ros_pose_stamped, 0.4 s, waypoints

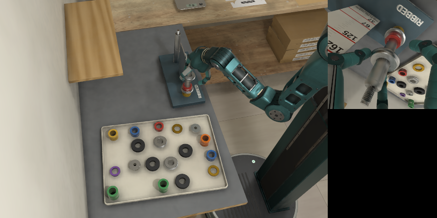R 376 -312 150, 34 -19 -92, 2 98 -20, 66, tips 0 -32 151, 53 31 152, -27 15 151. Base. Camera 645 484 1124, -12 -55 -83, -98 19 2
pose: {position: {x: 0.3757, y: -0.3121, z: 0.1502}, orientation: {x: -0.009, y: 0.980, z: -0.098, w: 0.172}}
gripper: {position: 0.0658}
thumb: {thumb_x: 0.0000, thumb_y: -0.0317, thumb_z: 0.1513}
index: {index_x: 0.0529, index_y: 0.0306, index_z: 0.1519}
middle: {middle_x: -0.0266, middle_y: 0.0154, middle_z: 0.1514}
base: {forward: 0.0000, left: 0.0000, turn_left: 0.000}

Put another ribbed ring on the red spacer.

pose: {position: {x: 0.3738, y: -0.3117, z: 0.1042}, orientation: {x: 0.034, y: 0.957, z: -0.156, w: 0.244}}
gripper: {position: 0.0505}
thumb: {thumb_x: 0.0000, thumb_y: -0.0224, thumb_z: 0.1483}
index: {index_x: 0.0532, index_y: 0.0308, index_z: 0.1519}
middle: {middle_x: -0.0139, middle_y: 0.0081, middle_z: 0.1466}
